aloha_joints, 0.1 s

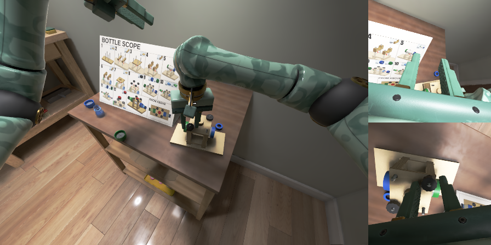R joints 102 11 -82 90 128 -120 -71, 515 0 883, 0 1 -100, -18 98 1, 31. L joints 93 26 -28 88 108 -111 -122, 657 134 1128, 51 -61 -60, -52 -78 35, 32. Torso joints 191. Base. Head 3 48. Camera 214 4 1221, 67 3 -74, 5 -100 0
[1.620, 0.453, -0.495, 1.534, 1.887, -1.931, -2.129, 0.29, 1.785, 0.198, -1.422, 1.568, 2.235, -2.100, -1.245, 0.29, 0.191, 0.000, 0.000, 0.000, 0.052, 0.833]

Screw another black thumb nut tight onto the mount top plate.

[1.620, 0.453, -0.495, 1.534, 1.887, -1.930, -2.129, 0.29, 1.716, 0.183, -1.337, 1.566, 2.238, -2.218, -1.681, 0.29, 0.191, 0.000, 0.000, 0.000, 0.052, 0.833]
